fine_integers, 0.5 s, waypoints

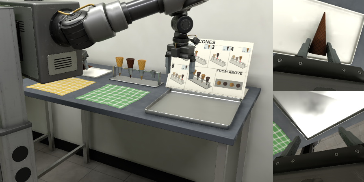R 501 -350 1033, 0 0 -100, 0 -100 0, 110. L 594 483 895, 39 10 -91, 26 -97 0, 45. Base. Camera -501 -1082 1369, 67 67 -32, 70 -71 0
50097,-34984,103342,31415,-7,-11,11000,59359,48278,89548,-29966,-3984,-6320,4489,0,0,0

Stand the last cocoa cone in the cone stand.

50069,-35018,103350,31419,-6,-2,11000,61391,40292,98874,-31001,4856,-6173,4362,-1,0,4
